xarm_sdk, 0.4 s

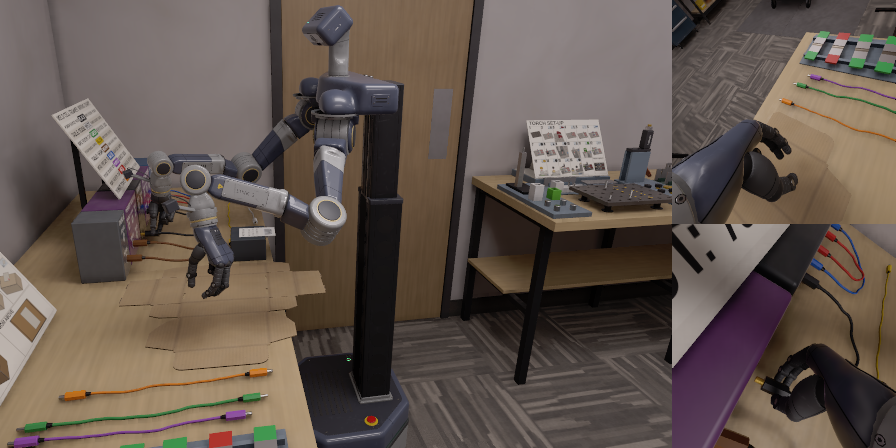R 627 -94 55, 16 41 -90, -4 -90 -42, 15, tips 16 30 125, 24 60 125, 6 61 126, -10 43 56, -22 42 51. L 442 509 143, 39 -2 -92, 77 -54 34, 28, tips 15 -25 124, 24 -68 125, 6 -69 125, -10 -40 66, -21 -39 59. Base. Camera 350 1539 667, -19 -92 -35, -98 20 2
right.set_servo_cartesian([626.9, -93.8, 55.2, -154.7, -7.2, -6.0])
right.set_gripper_position(135)
right.move_thumb(16.1, 30.0, 124.8)
right.move_index(24.1, 59.9, 125.5)
right.move_middle(6.1, 60.6, 126.0)
right.move_ring(-10.1, 43.4, 55.6)
right.move_little(-22.0, 42.1, 50.8)
left.set_servo_cartesian([441.7, 509.0, 143.0, 159.7, -11.5, 59.0])
left.set_gripper_position(249)
left.move_thumb(15.1, -25.3, 124.3)
left.move_index(23.5, -68.2, 125.2)
left.move_middle(6.1, -68.6, 125.3)
left.move_ring(-9.8, -40.1, 66.3)
left.move_little(-21.3, -39.0, 59.4)
base.move(0.0, 0.0, 0.0)

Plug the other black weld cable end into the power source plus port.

right.set_servo_cartesian([631.0, -94.2, 55.5, -154.8, -7.2, -6.5])
right.set_gripper_position(4)
right.move_thumb(17.1, 46.0, 119.8)
right.move_index(22.1, 52.9, 122.5)
right.move_middle(5.8, 52.7, 121.8)
right.move_ring(-10.1, 43.0, 55.8)
right.move_little(-21.6, 42.0, 50.7)
left.set_servo_cartesian([441.5, 508.9, 143.1, 159.7, -11.5, 59.0])
left.move_thumb(15.1, -25.0, 124.3)
left.move_ring(-9.9, -40.4, 66.1)
left.move_little(-20.6, -38.6, 58.7)
base.move(-0.1, 0.1, 0.0)
